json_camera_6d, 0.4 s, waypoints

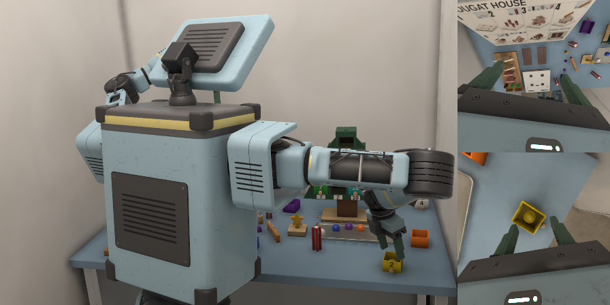R 462 276 1399, 31 88 35, 35 24 -90, 62. L -91 -164 1812, 8 96 28, 83 9 -55, 110. Base. Camera 765, -8 -96 -28
{"right": {"position": [0.462, 0.276, 1.399], "rotation": [0.885, -0.400, 0.239, 0.353, 0.239, -0.905], "gripper": 0.062}, "left": {"position": [-0.091, -0.164, 1.812], "rotation": [0.552, -0.281, 0.785, 0.829, 0.091, -0.551], "gripper": 0.110}, "base": [0.000, 0.000, 0.000]}

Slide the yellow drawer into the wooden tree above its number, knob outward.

{"right": {"position": [0.458, 0.279, 1.390], "rotation": [0.599, -0.601, 0.530, 0.730, 0.137, -0.670], "gripper": 0.062}, "left": {"position": [-0.091, -0.164, 1.812], "rotation": [0.552, -0.282, 0.785, 0.830, 0.091, -0.551], "gripper": 0.110}, "base": [0.000, 0.000, 0.000]}
